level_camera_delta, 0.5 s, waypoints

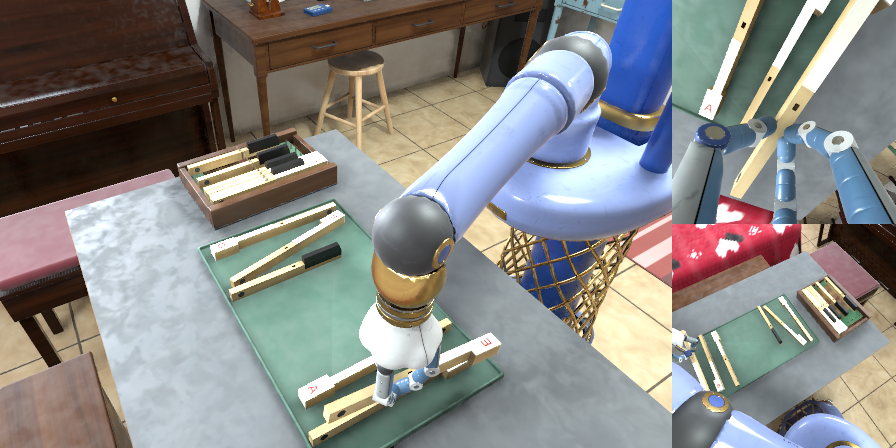R 73 560 347, 1 100 1, 52 0 -85, 6, tips 0 -16 145, 3 6 144, -6 6 142. Base. Camera 675, 0 65 76, 100 0 0

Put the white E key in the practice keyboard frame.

R416496669508498489527t500531479i469478466m529480471
